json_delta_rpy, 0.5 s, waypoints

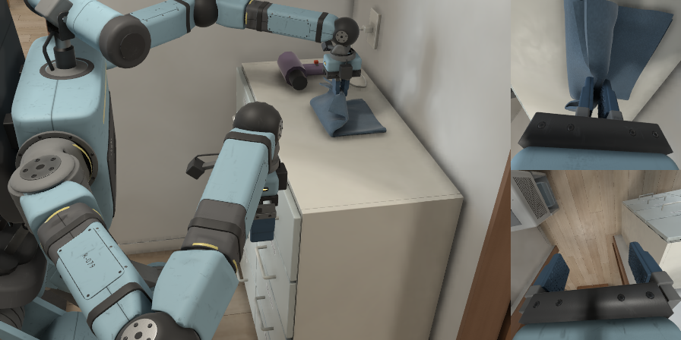R 380 -330 1082, 0 0 -100, 0 100 0, 94. L 749 355 958, 3 2 -100, 100 -3 2, 11. Camera 216 -1152 1729, 16 82 -55, 98 -18 2

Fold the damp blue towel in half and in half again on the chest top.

{"right": {"position": {"x": 0.2, "y": 0.0, "z": -0.2}, "rotation": {"roll": 0.0, "pitch": 0.1, "yaw": 0.0}}, "left": {"position": {"x": 76.2, "y": -0.1, "z": -50.3}, "rotation": {"roll": 0.5, "pitch": 1.4, "yaw": 0.0}, "grip": 0.06}}
